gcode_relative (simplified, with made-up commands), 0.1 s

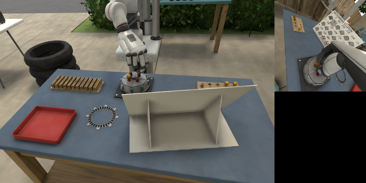R 502 129 117, -1 -1 -100, 70 71 -1, 20, tips 22 46 176, 34 87 178, 9 87 178, -14 58 93, -31 55 84. Base. Camera 1304 316 636, -75 -19 -64, -19 98 -7

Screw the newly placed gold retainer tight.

G91 G1 X-0.1 Y-0.5 Z-0.1 A0.2 B0.2 C6.7 S19.5
